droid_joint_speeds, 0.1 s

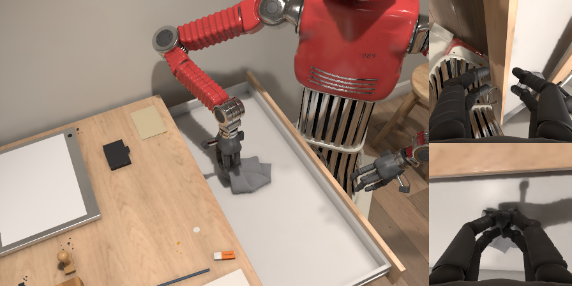R joints 52 67 -67 130 -123 81 17, 392 -292 635, 10 -1 -100, -72 -69 -7, 0, tips 18 -2 147, 18 7 148, -18 10 146, -18 -5 146. L joints 91 65 -128 138 39 -30 -138, 327 137 637, 15 -56 -81, 60 -60 53, 39, tips 19 27 146, 18 -27 146, -18 -28 146, -18 28 146. Torso joints 270. Camera 1215 30 1793, -59 -26 -76, -35 93 -4

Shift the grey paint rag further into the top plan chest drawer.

[-0.33, 0.29, -0.07, 0.06, -0.24, -0.54, 0.05, 1.00, 0.000, 0.000, 0.000, 0.000, 0.000, 0.000, 0.000, 0.000, 0.000, 0.000, 0.000, 0.000, 0.00, 0.00, 0.00, 0.01, -0.01, -0.01, 0.01, 0.69, 0.000, 0.000, 0.000, 0.000, 0.000, 0.000, 0.000, 0.000, 0.000, 0.000, 0.000, 0.000, 0.000]
